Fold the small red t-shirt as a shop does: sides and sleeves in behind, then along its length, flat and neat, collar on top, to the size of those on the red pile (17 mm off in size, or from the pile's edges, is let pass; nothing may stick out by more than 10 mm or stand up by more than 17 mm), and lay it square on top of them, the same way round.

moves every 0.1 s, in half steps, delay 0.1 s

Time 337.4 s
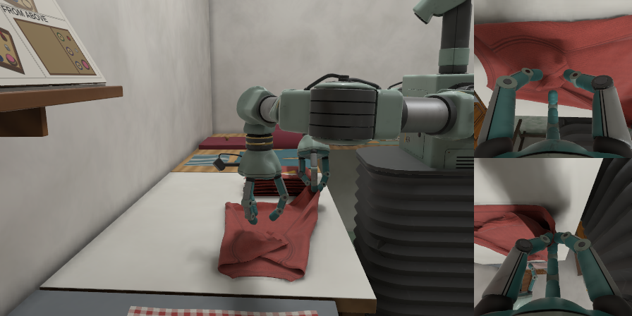C511 R552574521496588453578473443000t500494648i507505648m492504648e568527617 L511573467500600499454501589039t500528646i524486646m476486646e540511402

L501496571500452500500
L500496568500450500500
L501498566501450503500
L501500562501452503500
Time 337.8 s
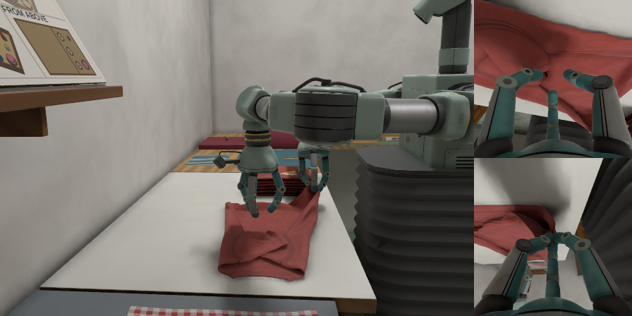C511 R552574521496588453578473443000t500494648i507505648m492504648e568527617 L511573478501600499432501574039t500528646i524486646m476486646e535513411

L500502559499452502500
L499504556500454500500e481524557
L499506556500454500500
L500510555500456500500
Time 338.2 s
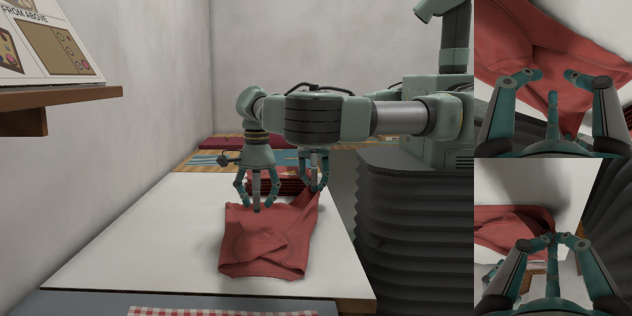C511 R552573521496588453578473443000t500494648i507505648m492504648e568527617 L511573487500600499416501554039t500528646i524486646m476486646e532515420

L500512555502456501500
L501514553500458500500
L501516551500460500500
L502516549499464502500
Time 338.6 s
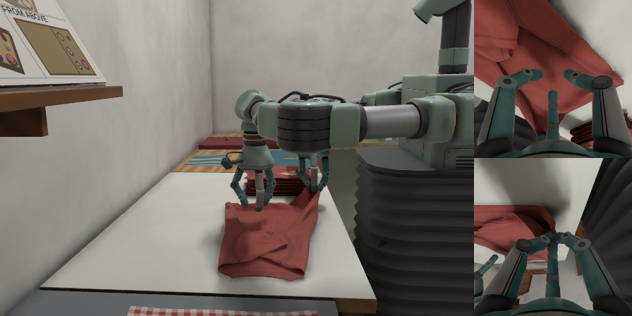C511 R552574522496588453578473443000t500494648i507505648m492504648e568527617 L510576496501600499406501533039t500528646i524486646m476486646e530519428

L502516549499466502500
L505518548501470503500
L506518546502478501500
L506522544502486501500
